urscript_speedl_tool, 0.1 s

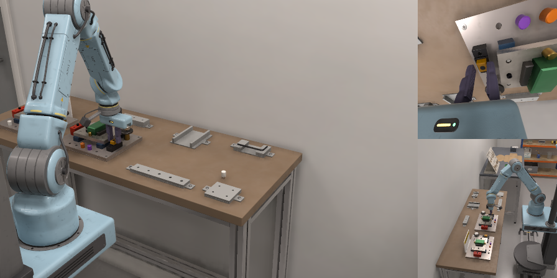R -319 691 1446, 0 100 0, -86 0 52, 22. Base. Camera 743, 0 43 90, 100 0 0

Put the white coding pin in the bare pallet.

speedl(in_tool([0.006, 0.010, -0.066, 0.00, 0.00, 0.00]), a=5)
rq_move(178)
set_base([0.000, 0.000, 0.00])
